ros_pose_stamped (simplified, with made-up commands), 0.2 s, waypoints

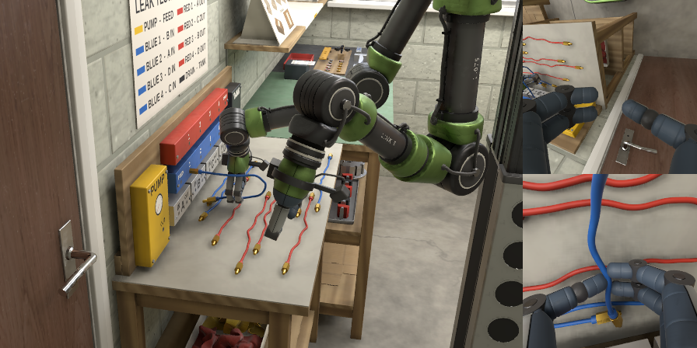R 546 -189 883, 0 14 -99, 1 99 14, 0, tips 0 -11 128, 12 5 130, -12 7 131. L 330 384 1143, 23 -37 -90, 16 93 -34, 24, tips 0 21 130, 12 -20 130, -12 -20 131. Base. Camera 187 1257 1614, 18 -90 -40, -98 -21 2
right_pose: {position: {x: 0.5459, y: -0.1891, z: 0.8829}, orientation: {x: 0.003, y: 0.998, z: 0.068, w: 0.002}}
right_gripper: {position: 0.0000}
right_thumb: {thumb_x: 0.0000, thumb_y: -0.0106, thumb_z: 0.1279}
right_index: {index_x: 0.0115, index_y: 0.0052, index_z: 0.1303}
right_middle: {middle_x: -0.0115, middle_y: 0.0071, middle_z: 0.1314}
left_pose: {position: {x: 0.3299, y: 0.3844, z: 1.1425}, orientation: {x: 0.057, y: 0.972, z: -0.184, w: 0.131}}
left_gripper: {position: 0.0240}
left_thumb: {thumb_x: 0.0000, thumb_y: 0.0211, thumb_z: 0.1295}
left_index: {index_x: 0.0115, index_y: -0.0201, index_z: 0.1304}
left_middle: {middle_x: -0.0115, middle_y: -0.0199, middle_z: 0.1306}
base: {forward: 0.0000, left: 0.0000, turn_left: 0.000}

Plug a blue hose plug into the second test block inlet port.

right_pose: {position: {x: 0.5284, y: -0.1929, z: 0.9028}, orientation: {x: 0.032, y: 0.997, z: 0.070, w: 0.002}}
right_gripper: {position: 0.0002}
right_thumb: {thumb_x: 0.0000, thumb_y: 0.0019, thumb_z: 0.1199}
right_index: {index_x: 0.0115, index_y: -0.0046, index_z: 0.1240}
right_middle: {middle_x: -0.0115, middle_y: -0.0055, middle_z: 0.1239}
left_pose: {position: {x: 0.3296, y: 0.3844, z: 1.1425}, orientation: {x: 0.057, y: 0.972, z: -0.184, w: 0.131}}
left_gripper: {position: 0.0243}
left_thumb: {thumb_x: 0.0000, thumb_y: 0.0213, thumb_z: 0.1292}
left_index: {index_x: 0.0115, index_y: -0.0200, index_z: 0.1303}
left_middle: {middle_x: -0.0115, middle_y: -0.0198, middle_z: 0.1302}
base: {forward: 0.0001, left: -0.0001, turn_left: 0.000}
